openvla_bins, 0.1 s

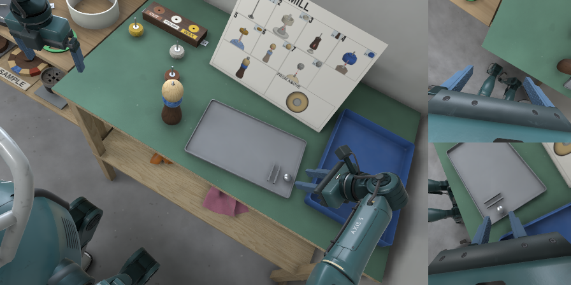R 238 96 772, -52 -1 85, 69 -59 41, 39. L -376 -196 702, -15 45 88, 97 24 4, 110. Base. Camera 762, 15 -44 -88

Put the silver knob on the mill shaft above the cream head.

123 129 136 128 128 128 91 128 128 128 128 128 128 255 128 128 128
